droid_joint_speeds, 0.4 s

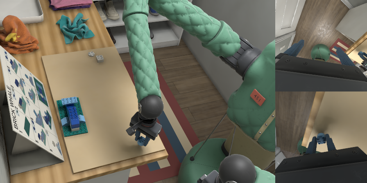R joints -49 135 44 124 106 -63 48, 631 -220 59, 0 0 -100, 28 -96 0, 30. L joints 102 43 -81 107 -77 103 -113, 719 151 240, 0 0 -100, 0 -100 0, 110. Torso joints 455. Camera 1238 229 1134, -52 -45 -73, -75 64 14

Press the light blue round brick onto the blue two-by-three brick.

[0.08, -0.07, 0.04, -0.04, 0.09, -0.12, -0.03, 0.82, 0.00, 0.00, 0.00, 0.00, 0.00, 0.00, 0.00, 0.00, -0.001]
